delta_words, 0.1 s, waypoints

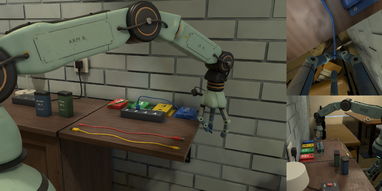R 253 355 863, -3 100 5, 99 3 16, 37, tips 0 -9 147, 10 7 148, -50 29 147. Base. Camera 1159, 0 26 97, 100 -1 0

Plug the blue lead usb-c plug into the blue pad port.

R left 2 up 13 near 6 tipaway 5 cw 1 tipleft 5 close 3t500501500i497495498m500500500 B499500500
